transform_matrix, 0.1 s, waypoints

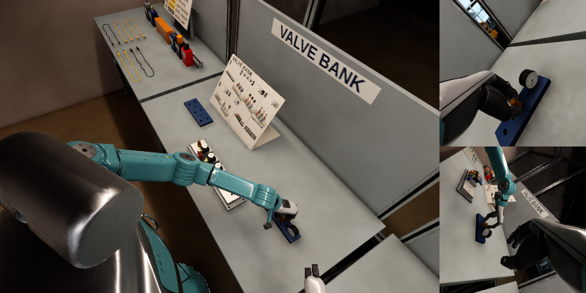R 481 -260 172, 50 18 -85, 45 78 44, 30, tips 15 24 125, 24 69 125, 6 69 125. L 582 -36 41, 0 0 -100, -94 34 -1, 10, tips 16 -33 124, 24 -58 125, 7 -59 125. Base. Camera 182 -229 977, 30 53 -79, 87 -49 0
right matrix: -0.740 0.448 0.501 0.481 0.598 0.780 0.185 -0.260 -0.308 0.436 -0.845 0.172; gripper: 0.030; thumb: 0.015 0.024 0.125; index: 0.024 0.069 0.125; middle: 0.006 0.069 0.125
left matrix: -0.341 -0.940 0.005 0.582 -0.940 0.341 -0.003 -0.036 0.001 -0.006 -1.000 0.041; gripper: 0.010; thumb: 0.016 -0.033 0.124; index: 0.024 -0.058 0.125; middle: 0.007 -0.059 0.125
base: 0.000 0.000 0.000

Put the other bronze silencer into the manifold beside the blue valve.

right matrix: -0.740 0.457 0.493 0.481 0.601 0.778 0.181 -0.260 -0.301 0.431 -0.851 0.172; gripper: 0.031; thumb: 0.015 0.024 0.124; index: 0.024 0.069 0.126
left matrix: -0.332 -0.943 -0.003 0.582 -0.943 0.332 0.002 -0.036 -0.001 0.003 -1.000 0.045; gripper: 0.000; thumb: 0.016 -0.046 0.121; index: 0.023 -0.054 0.124; middle: 0.005 -0.051 0.122
